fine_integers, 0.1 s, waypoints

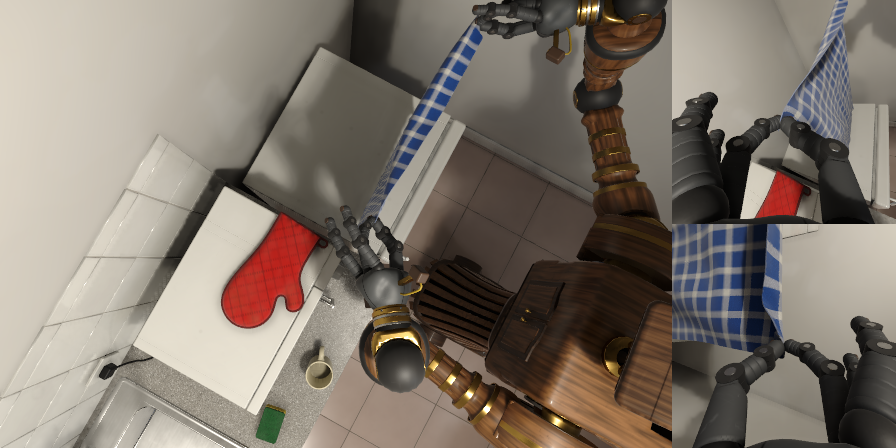R 582 -414 658, 83 37 -42, 38 16 91, 0, tips 0 -9 145, 23 78 145, 0 7 147, -23 77 145. L 583 15 666, 56 -76 -33, -77 -32 -55, 0, tips 0 4 144, 23 -77 145, 0 -6 148, -23 -78 145. Camera 616 99 1385, 4 -8 -100, -88 -48 0
58162,-41431,65781,12267,18768,12111,0,0,-868,14497,2303,7770,14474,0,709,14728,-2303,7718,14503,58274,1538,66613,17199,-17058,16978,0,0,414,14379,2303,-7739,14495,0,-613,14808,-2303,-7763,14501

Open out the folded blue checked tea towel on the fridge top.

55122,-40713,64601,13427,18877,10710,11,0,2355,12341,2303,7777,14467,0,-3885,10941,-2303,7811,14484,55239,2269,66799,16814,-16937,17318,0,0,-2488,12334,2303,-7778,14497,0,4076,10780,-2303,-7811,14528
